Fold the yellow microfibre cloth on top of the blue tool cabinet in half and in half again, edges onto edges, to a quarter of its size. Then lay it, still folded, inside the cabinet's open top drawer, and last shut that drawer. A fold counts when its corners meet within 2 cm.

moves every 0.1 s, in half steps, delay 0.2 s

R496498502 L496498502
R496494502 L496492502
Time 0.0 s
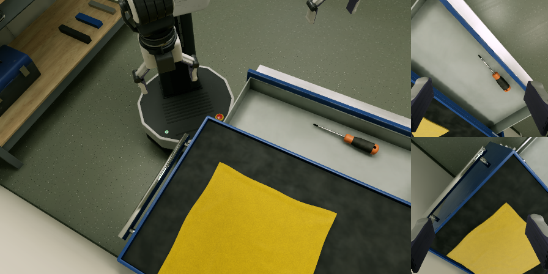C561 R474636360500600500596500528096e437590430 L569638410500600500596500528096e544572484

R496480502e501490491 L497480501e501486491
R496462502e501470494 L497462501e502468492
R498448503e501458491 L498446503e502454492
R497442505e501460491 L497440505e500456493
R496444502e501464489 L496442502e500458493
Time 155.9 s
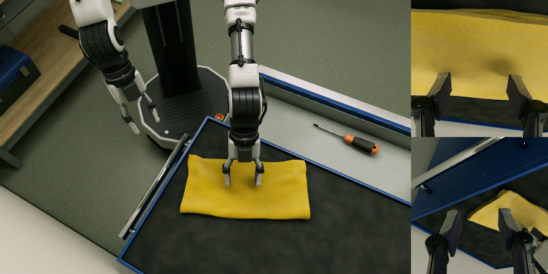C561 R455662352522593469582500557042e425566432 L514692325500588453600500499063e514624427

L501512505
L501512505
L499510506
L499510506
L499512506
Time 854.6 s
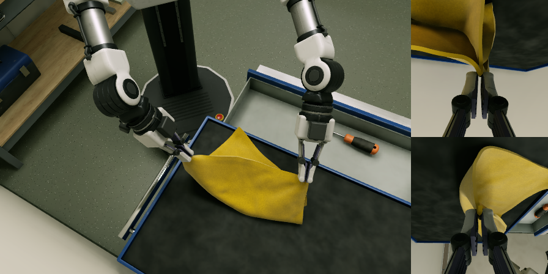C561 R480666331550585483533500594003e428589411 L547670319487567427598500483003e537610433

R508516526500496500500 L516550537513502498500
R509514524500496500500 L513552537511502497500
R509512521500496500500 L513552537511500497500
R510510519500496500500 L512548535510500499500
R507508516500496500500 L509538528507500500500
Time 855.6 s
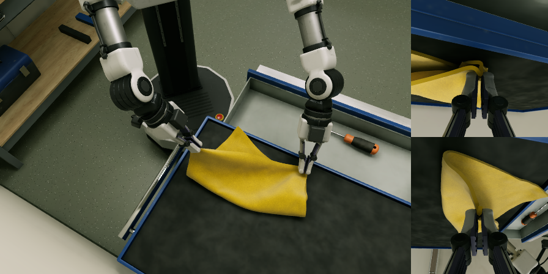C561 R485673340551585486527500596003e432588414 L554692332488579440598500480003e541612433

hold
hold
R509498501
R518500497
R515500497
R506500501
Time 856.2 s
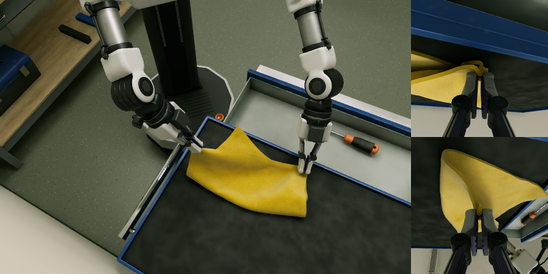C561 R486673340551585486527500596003e433588414 L554692333488579440598500481003e541612434

hold
R498498503
hold
L500498504
hold
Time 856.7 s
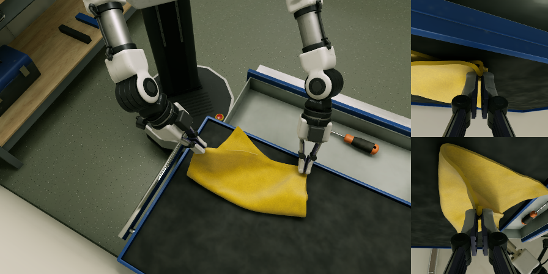C561 R487673340551585486527500596003e434589413 L554692333488579440598500480003e541612433

L500498504500500500510
L500498504500500500505
L501498503500500500511
L501498503
L502498504500500500516
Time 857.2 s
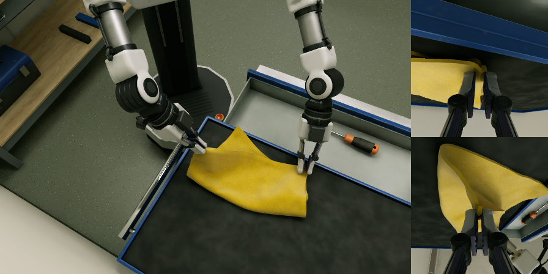C561 R487673340551585486527500596003e434590413 L554692333488579440598500481007e541612434

L502498504
L502496504498500499504
L501492505
L503488506
L504482509
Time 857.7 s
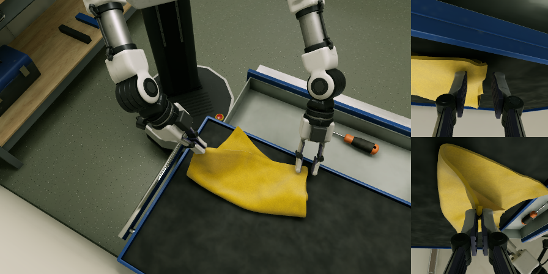C561 R487673340551585486527500596003e434590413 L555692333488579440598500481028e542612434

L505478512
L504474514
L505476512
L504480509
L502488508
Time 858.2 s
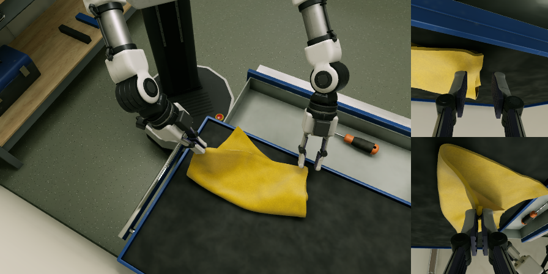C561 R487673340551585486527500596003e434590413 L557687334488579439598500481028e543608435

hold
hold
hold
R494498510
R487498518
R482498527
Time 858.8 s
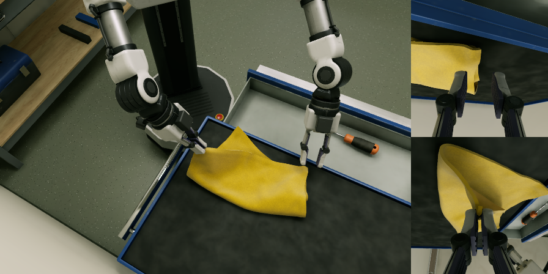C561 R487673340551585486527500596003e434590413 L557685335488579439598500481028e543606436

R479496532
R479498536
R479498536
R480500535
R478498534
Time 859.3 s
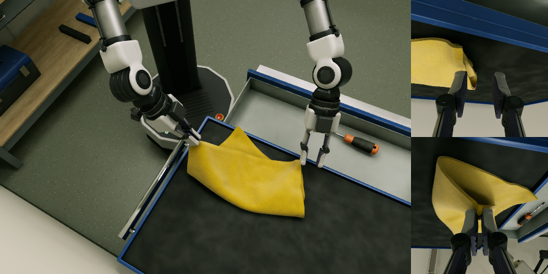C561 R483673346551585485527500596003e433584417 L557685335488579439598500481028e543606436

R477498535
R478498534
R484498528
R488498521
hold
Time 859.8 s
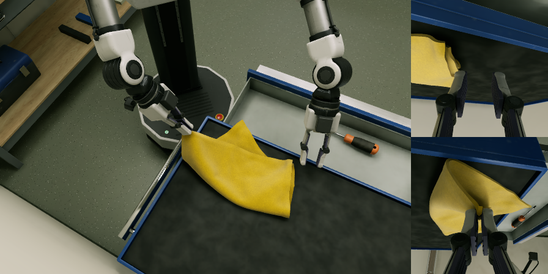C561 R478673354551585485527500596003e431578421 L557685335488579439598500480028e543606436

hold
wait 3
R498498503
hold
hold
R500500500500502500500 L486498508503504499500
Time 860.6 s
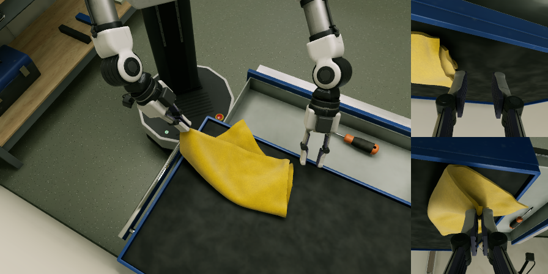C561 R477673356551585486527500596003e431576422 L557685335488579439598500481028e543606436

R501500498 L474498513507508500500
R503500499 L460498518510512499500
R504498498 L454500520510514499500
R504498498 L450504520506510497500
L451510518
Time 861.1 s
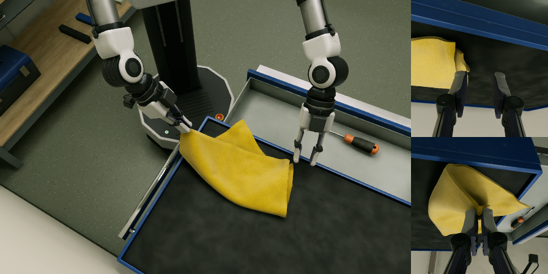C561 R478673355551585485527500596003e431577422 L552685337485582444597500475028e541605436

R500500500 L450514515502502501500
R501498498 L453514514502502501500
R503498499 L464512511
L474508508
L487504506
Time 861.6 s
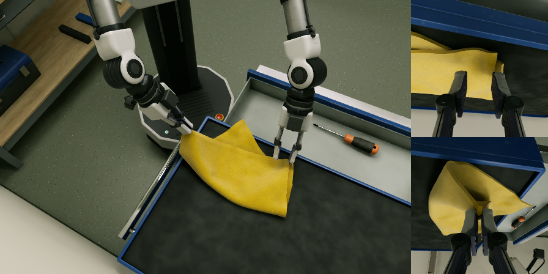C561 R479673354551585485527500596003e432578421 L540688340484583447596500471028e534601435

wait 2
L498498503
hold
L498500503
L498506503
L498510503
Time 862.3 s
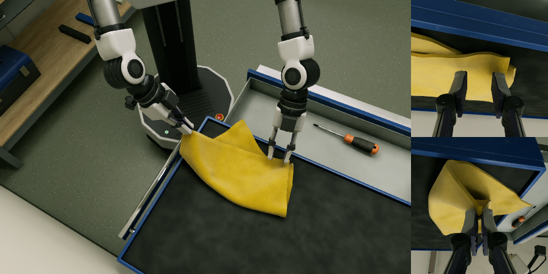C561 R479673354551585485527500596003e432578421 L538689341484583447596500471028e532601435

L498512503
L501510503
L501510503
L500510504
L498510503
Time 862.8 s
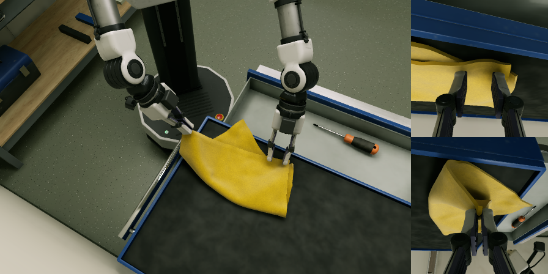C561 R479673354551585485527500596003e432578421 L538692341484583447596500471028e532603435

L498510503500500500497
L498510503
L500512504500500500496
L500512504
L500498504
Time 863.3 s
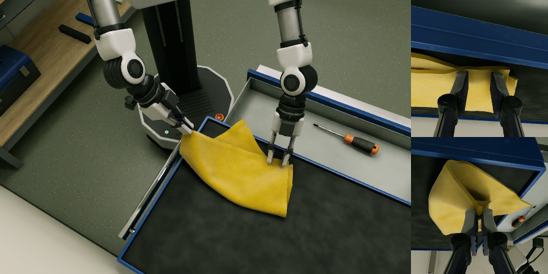C561 R479673354551585485527500596003e432578421 L538695341484583447596500471024e532604434

hold
hold
hold
hold
hold
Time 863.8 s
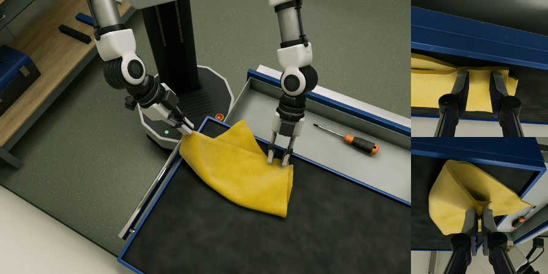C561 R479674354551585486527500596003e432578421 L538695341484583447596501471024e532605434

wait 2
L498500503501500505500
L498502503501500510490
L495502504502500508490
L494500503500500504490
L491500504500500500495
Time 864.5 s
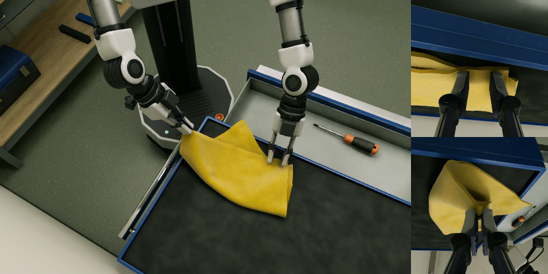C561 R479673354551585485527500596003e432578421 L538695341481583447596504471023e533605434

L493500505500500500494
L493500505500500500495
L493500505
hold
hold
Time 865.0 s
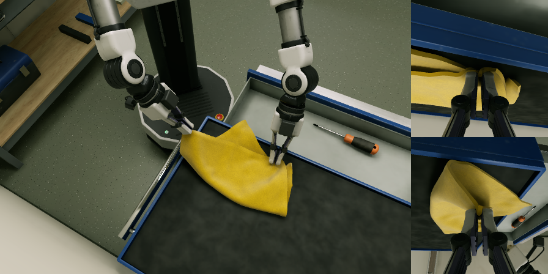C561 R479673354551585485527500596003e432578421 L537695341480583448596505472004e533605434

hold
L497492501500500500490
L496484500
L495474497
L495468497
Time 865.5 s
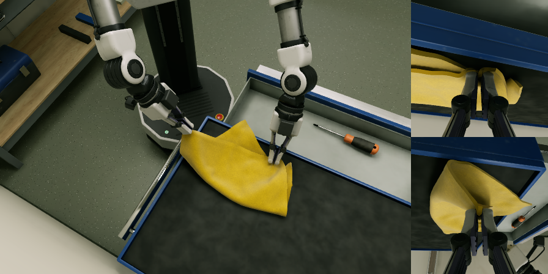C561 R479673354551585485527500596003e432578421 L536695341480583448596505472003e532605434

L496462495
L496464495
L497472498
L497482501
L499490502
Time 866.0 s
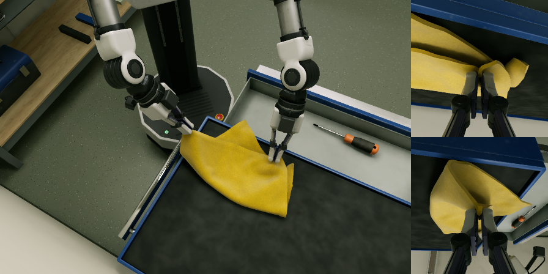C561 R479673354551585485527500596003e432578422 L535688340480583448596505472003e531601435

L499494502
hold
hold
R501488503 L503482502498498499500
R502476504 L509464501495498497500
R507462504500502500500 L515444497493496496500
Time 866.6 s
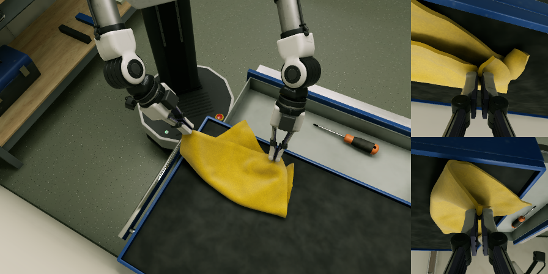C561 R479673354551585485527500596003e432578421 L535685339480583448596505472003e531600435

R509454505 L517436498493496496500
R512448502 L521428496493494496500
R516448500502500501500 L524430495492494498500
R517446498503502499500 L525432493491494499500
R520446498504502500500 L526432492493494500500
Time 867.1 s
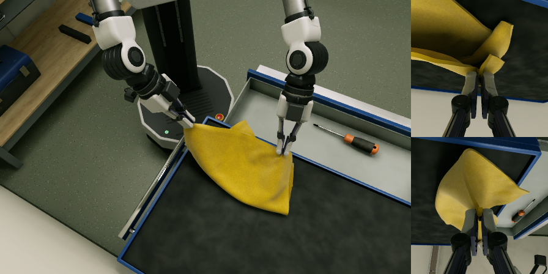C561 R481665354551585485528500596003e432574425 L539673338484581443597501475003e531594439

R520446498505502499500 L526432492493494500500
R520444498 L525430493493494500500
R519444499503500499500 L525430493493496500500
R519442499503500499500 L525430493493494500500
R520442498505502499500 L525430493492496502500
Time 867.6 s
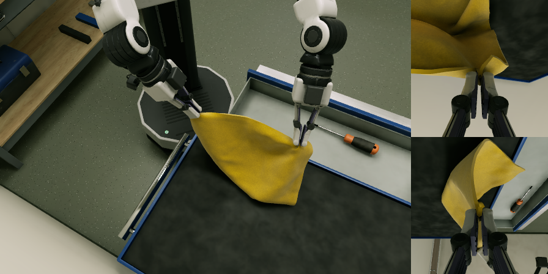C561 R486652353550585487530497595003e434572428 L545656335487577437598500479003e534588443

R520442498505502499500 L523432492492496502500
R520440498505502499500 L522432494495496501500
R519440499504500500500 L521432496495496501500
R520438502505502499500 L523428497493496500500
R520438502505502499500 L523428497493496500500
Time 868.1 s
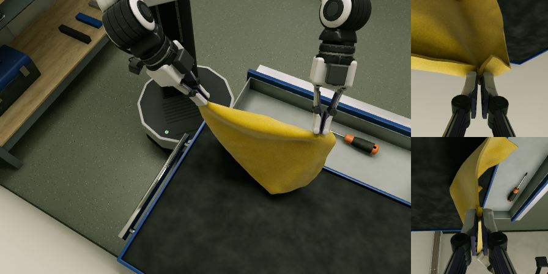C561 R491637352550586490531493595003e434572430 L552639333488573433598500483003e537585445

R520436502505502499500 L520428498493498500500
R518436501505500499500 L518430497493498500500
R517434503 L515430497493498500500
R515434502504500498500 L514432499
R510446503504500498500 L509444501496500500500
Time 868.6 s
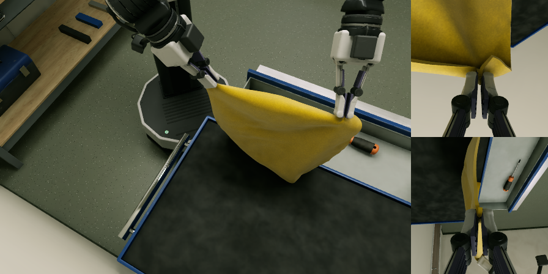C561 R496622352550586493532489594003e436574428 L557622331489569429599500485003e540585446

R505462503504500498500 L505462503496500500500
R502482504 L501482503
hold
hold
hold
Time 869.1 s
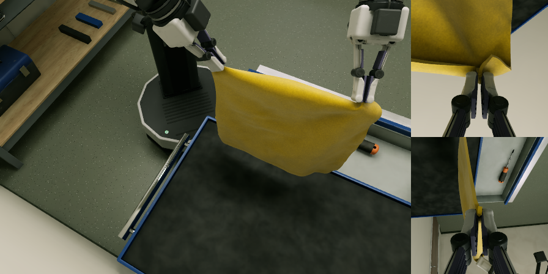C561 R499610351551586495532487594003e436578424 L560610331489567427599500485003e542587446

hold
hold
hold
R494500503
hold
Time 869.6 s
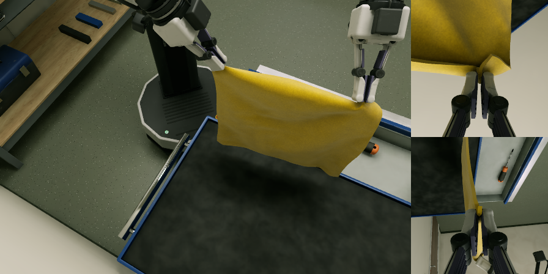C561 R500610352551586495532486594003e436578424 L560610331489567426599500485003e542587445

hold
hold
hold
hold
hold
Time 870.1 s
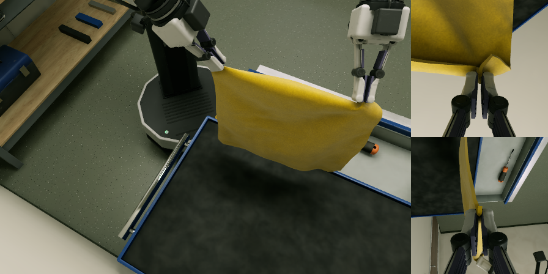C561 R499610351551586495532486594003e436577424 L560610331489567427599500485003e542587445

hold
hold
hold
hold
hold
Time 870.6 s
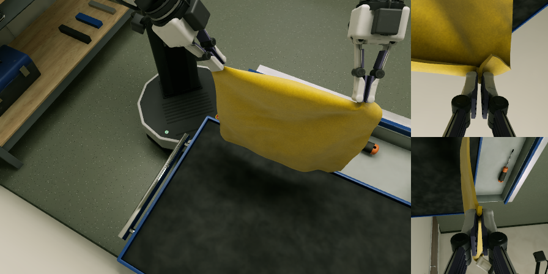C561 R499610351551586495532486594003e436577424 L560610331489567427599500485003e542587445

R503502518502494497500 L502500517504500500500
R510504531503488495500 L511504529507500500500
R517506547504480493500 L519506543513500498500
R522510554503474490500 L523512552517500498500
R523522552503466486500 L523520548520500498500
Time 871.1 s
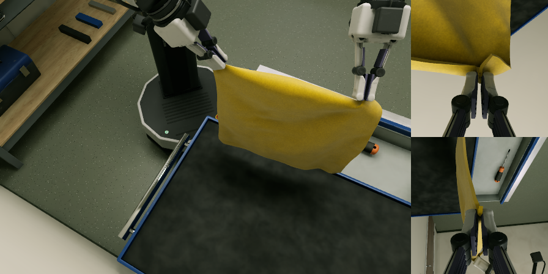C561 R500611354553585498528485595003e436576426 L561611332489569428599500485003e542585447

R517532542502464485500 L519534536518500497500
R504542516 L505544512
R492548493499498502500 L492550491
R482548478499512509500 L482548476
R478546474498518512500 L477546471498498499500
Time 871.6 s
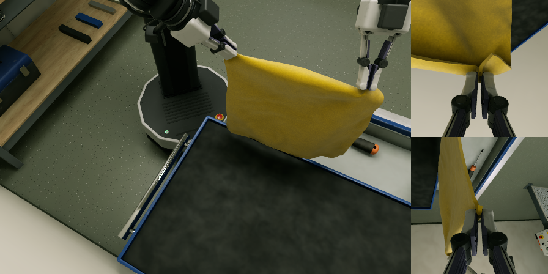C561 R506617364559580512503482598003e438575428 L567617341490577437599500485003e545583449

R477542468496518511500 L477542468493498500500
R476538466495518509500 L476538466490500501500
R475536463494518506500 L475534463487500502500
R474532460493518505500 L474532460486500501500
R472530456493518505500 L473532459483500502500
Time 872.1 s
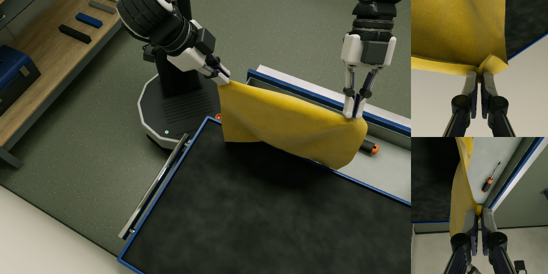C561 R501629356554584504517485597003e438577426 L562629333490576436599500485003e543590444

R471528458491518504500 L473528462483500502500
R477522468493514505500 L480520470486498501500
R484514479494510503500 L486514480490498501500
R491504492
R496500500 L496500502497500501500
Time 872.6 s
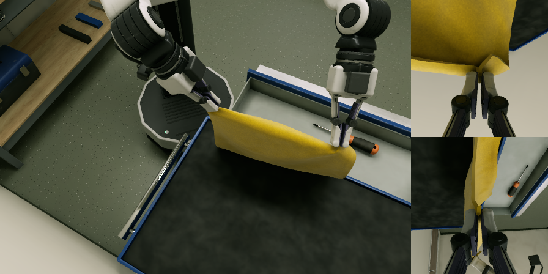C561 R496637345550586492531491595003e436579422 L557637322489568427599500485003e540597439

hold
hold
hold
hold
hold
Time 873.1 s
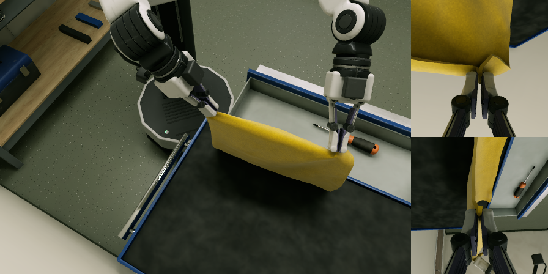C561 R495637344550586490533493594003e436580422 L556637321489566425599500486003e540599438

R498498503
hold
hold
hold
hold
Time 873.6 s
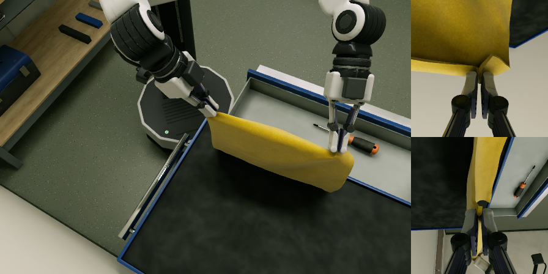C561 R495638344550586490533492594003e436580422 L556638321489566425599500486003e540599438

hold
hold
hold
hold
R496494500499502502500 L496494502496500500500
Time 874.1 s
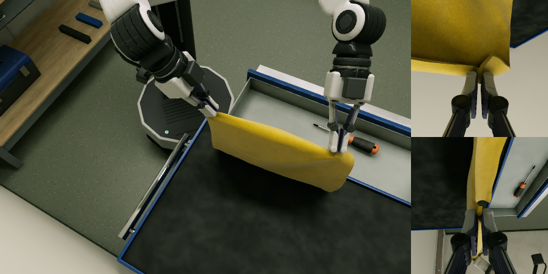C561 R495638344550586490533492594003e436580422 L556638321489566425599500486003e540599438

R492488493497504501500 L496490500493500500500
R490482490497504501500 L494484499490500501500
R489480487497504501500 L492480498487500502500
R490480485496504502500 L491478495486500501500
R490480485495504501500 L494480494486500501500
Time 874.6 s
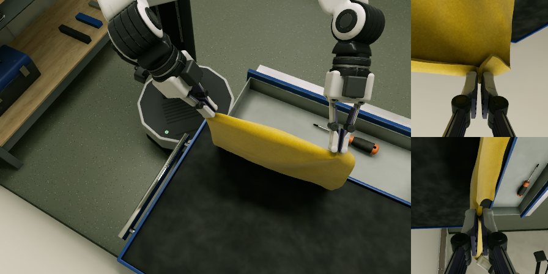C561 R494635342549586488534494594003e435580421 L556636320488562422599500485003e540598439

R491484488 L495486497490500501500
R494488494497504501500 L496490500493500500500
R496494500 L496492502
hold
hold
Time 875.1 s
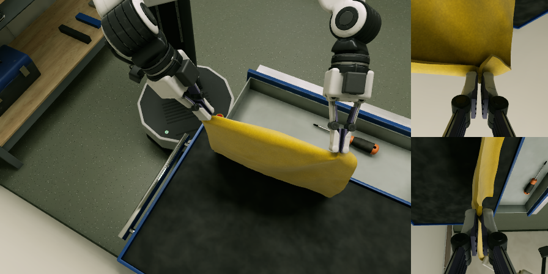C561 R493632338547587484537496593003e434581420 L554632318488555417599500485003e539596440

hold
R498498503
hold
hold
hold
